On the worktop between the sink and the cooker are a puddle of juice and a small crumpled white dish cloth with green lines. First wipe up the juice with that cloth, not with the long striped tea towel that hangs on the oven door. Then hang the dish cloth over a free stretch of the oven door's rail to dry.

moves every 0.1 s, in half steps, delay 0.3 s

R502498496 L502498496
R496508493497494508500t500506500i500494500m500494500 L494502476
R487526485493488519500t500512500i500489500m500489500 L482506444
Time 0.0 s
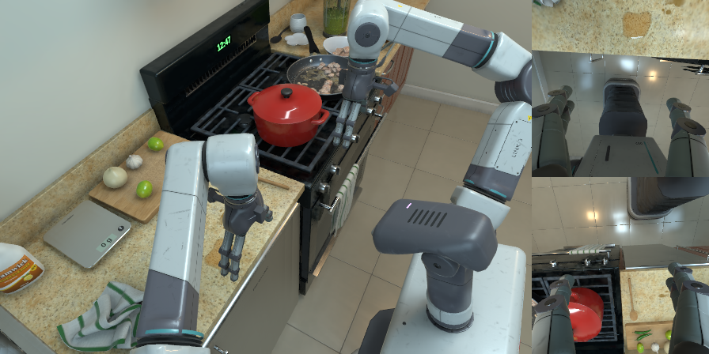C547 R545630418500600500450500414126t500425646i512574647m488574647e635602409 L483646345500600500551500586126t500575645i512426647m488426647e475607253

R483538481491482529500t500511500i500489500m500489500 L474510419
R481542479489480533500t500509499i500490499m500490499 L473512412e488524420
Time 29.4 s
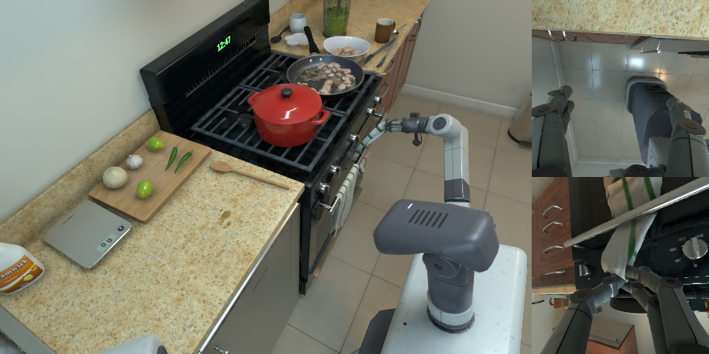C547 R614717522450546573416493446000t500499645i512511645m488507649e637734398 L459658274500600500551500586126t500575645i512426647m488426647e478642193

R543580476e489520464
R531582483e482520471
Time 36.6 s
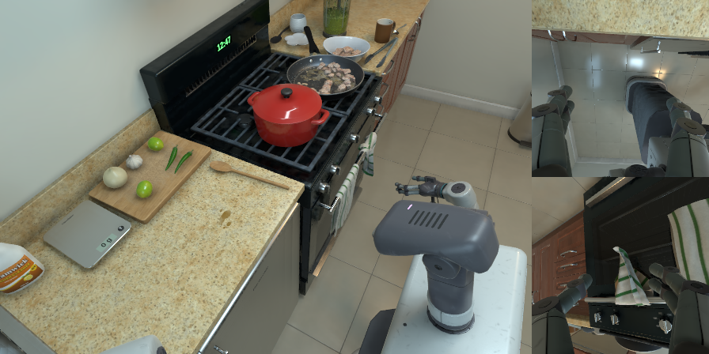C547 R630767487451550572415493447079t500451645i512548647m488548647e629746357 L459658274500600500551500586126t500575645i512426647m488426647e478642193

hold
hold
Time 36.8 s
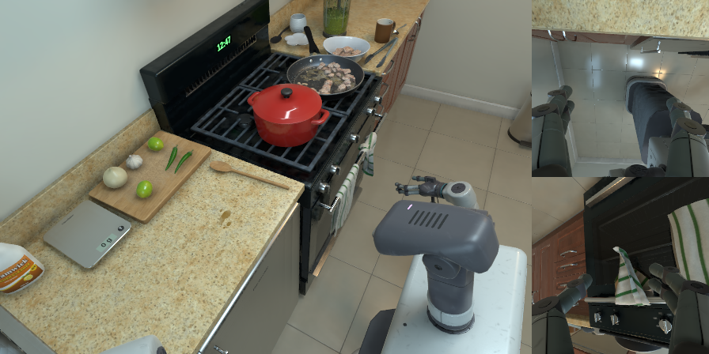C547 R630767487451550572415493447079t500451645i512548647m488548647e629746357 L459658274500600500551500586126t500575645i512426647m488426647e478642193

hold
hold
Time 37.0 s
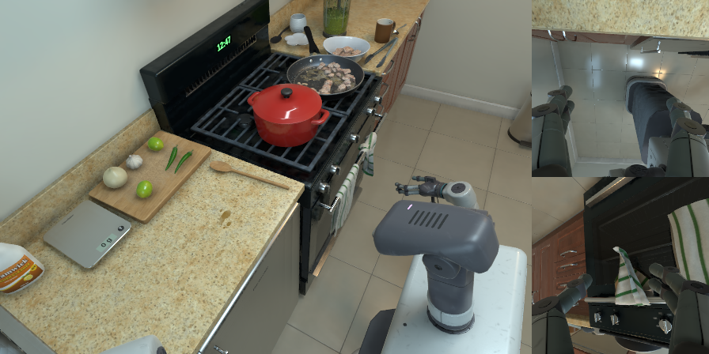C547 R630767487451550572415493447079t500451645i512548647m488548647e629746357 L459658274500600500551500586126t500575645i512426647m488426647e478642193

hold
hold
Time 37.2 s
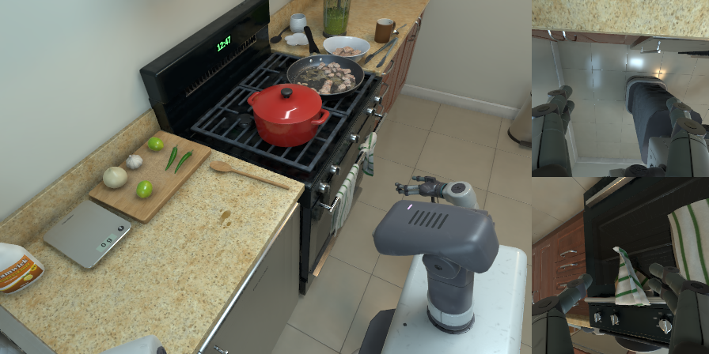C547 R630767487451550572415493447079t500451645i512548647m488548647e629746357 L459658274500600500551500586126t500575645i512426647m488426647e478642193

hold
hold
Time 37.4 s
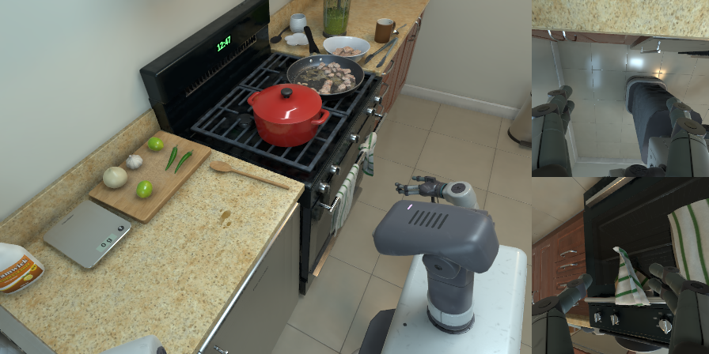C547 R630767487451550572415493447079t500451645i512548647m488548647e629746357 L459658274500600500551500586126t500575645i512426647m488426647e478642193

done
